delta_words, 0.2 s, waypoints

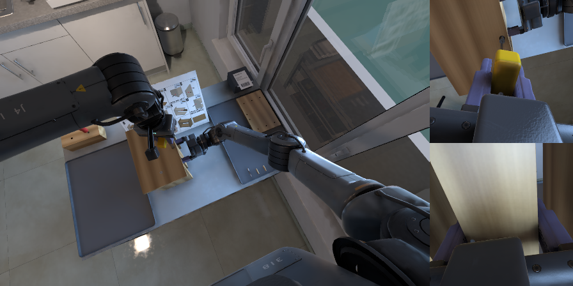R -182 769 214, -92 0 -40, -40 0 92, 74. L -154 538 201, 0 100 0, 100 0 -6, 26. Base. Camera 965, 0 94 33, 100 0 0

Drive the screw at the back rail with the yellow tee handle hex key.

R right 0 tipaway 0 close 10 L right 1 down 1 near 2 tipaway 0 close 26 B500500500
